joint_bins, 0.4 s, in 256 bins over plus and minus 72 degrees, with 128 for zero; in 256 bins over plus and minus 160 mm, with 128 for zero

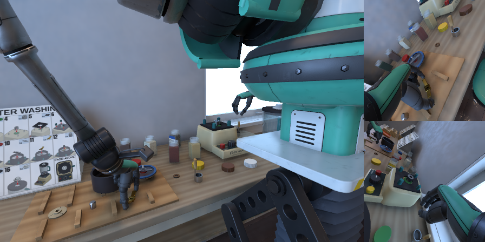R joints -61 139 14 77 -148 -45 -119, 539 -271 150, 12 24 -96, 42 87 26, 10, tips 15 35 124, 21 59 125, 4 60 125, -12 60 122, -27 62 109. L joints -24 109 -39 125 121 16 -44, 261 345 17, -1 0 -100, -88 48 1, 43, tips 15 -7 124, 15 -87 126, 6 -44 74, -10 -40 66, -21 -39 60. Torso joints 336. Base. Camera -214 372 343, 90 -36 -24, -38 -92 -3

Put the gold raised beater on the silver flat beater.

128 128 128 128 128 128 128 26 128 128 128 128 128 128 128 128 128 128 128 128 128 128 128 127 127 129 127 129 128 127 115 128 128 128 128 128 128 128 128 128 128 128 128 128 128 128 128 128 128 128
